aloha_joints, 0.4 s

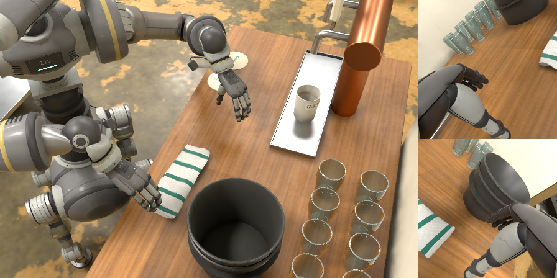R joints 119 17 -91 95 -105 61 -140, 636 105 1038, 0 0 -100, 73 69 0, 79, tips 13 -7 104, 17 85 105, 3 85 105, -11 86 103, -23 83 88. L joints -20 47 59 138 62 -79 26, 417 436 964, 9 -9 -99, -96 -28 -6, 79, tips 12 7 104, 18 -85 105, 3 -85 106, -11 -86 102, -23 -82 89. Torso joints 186. Camera 1209 34 1869, -60 25 -76, 41 91 -1
[-0.358, 0.818, 1.034, 2.411, 1.077, -1.376, 0.462, 0.98, 0.012, 0.007, 0.104, 0.018, -0.085, 0.105, 0.003, -0.085, 0.106, -0.011, -0.086, 0.102, -0.023, -0.082, 0.089, 2.069, 0.297, -1.581, 1.650, -1.837, 1.066, -2.445, 0.98, 0.013, -0.007, 0.104, 0.017, 0.085, 0.105, 0.003, 0.085, 0.105, -0.011, 0.086, 0.103, -0.023, 0.083, 0.088, 0.186]

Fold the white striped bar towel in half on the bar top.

[-0.260, 1.179, 0.792, 2.482, 0.993, -1.601, 1.099, 0.98, 0.013, 0.006, 0.105, 0.018, -0.085, 0.105, 0.003, -0.085, 0.106, -0.011, -0.086, 0.102, -0.024, -0.085, 0.087, 2.070, 0.298, -1.581, 1.650, -1.837, 1.066, -2.446, 0.98, 0.012, -0.007, 0.104, 0.017, 0.085, 0.105, 0.004, 0.085, 0.105, -0.011, 0.086, 0.103, -0.023, 0.085, 0.087, 0.186]
